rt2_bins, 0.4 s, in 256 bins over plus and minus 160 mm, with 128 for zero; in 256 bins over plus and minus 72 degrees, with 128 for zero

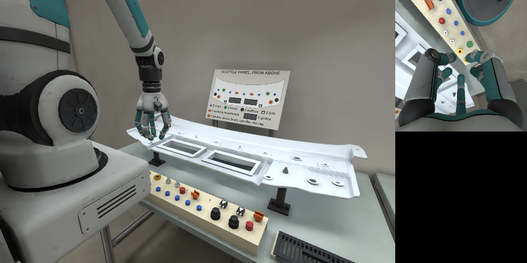R 392 106 254, 0 -1 -100, 0 100 -1, 41, tips 0 -29 147, 27 -8 146, 17 23 146, -17 23 146, -27 -8 146. Base. Camera -66 -357 485, 80 50 -33, 53 -85 1

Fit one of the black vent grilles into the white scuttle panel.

0 130 194 87 128 128 128 187 128 128 128 128 128 128 128 128 128 128 128 128 128 128 128 128 128 128
